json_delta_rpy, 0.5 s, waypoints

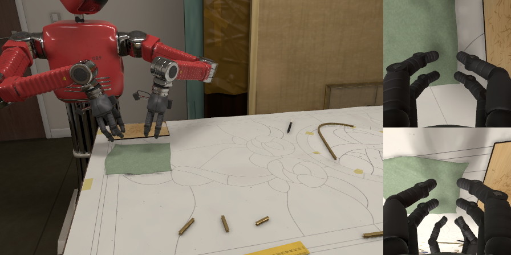R 491 140 64, 3 34 -94, -100 10 0, 30, tips 18 -23 146, 18 23 147, -18 23 147, -18 -23 147. L 495 266 59, -2 -22 -97, -98 22 -3, 26, tips 18 21 146, 18 -20 145, -18 -20 146, -18 20 146. Camera 1407 220 458, -90 19 -39, 21 98 0

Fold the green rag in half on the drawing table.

{"right": {"position": {"x": -7.9, "y": 33.2, "z": -4.4}, "rotation": {"roll": 0.2, "pitch": -0.1, "yaw": -0.1}, "grip": 0.24, "thumb": {"thumb_x": 0.0, "thumb_y": -0.4, "thumb_z": 0.3}, "index": {"index_x": 0.0, "index_y": 0.4, "index_z": 0.2}, "middle": {"middle_x": 0.0, "middle_y": 0.4, "middle_z": 0.2}, "ring": {"ring_x": 0.0, "ring_y": -0.4, "ring_z": 0.2}}, "left": {"position": {"x": -3.0, "y": 18.6, "z": 0.1}, "rotation": {"roll": -6.2, "pitch": 3.6, "yaw": 6.0}, "grip": 0.24, "thumb": {"thumb_x": 0.0, "thumb_y": 1.9, "thumb_z": 1.0}, "index": {"index_x": 0.0, "index_y": -2.2, "index_z": 1.7}, "middle": {"middle_x": 0.0, "middle_y": -3.0, "middle_z": 1.7}, "ring": {"ring_x": 0.0, "ring_y": 3.0, "ring_z": 1.7}}}
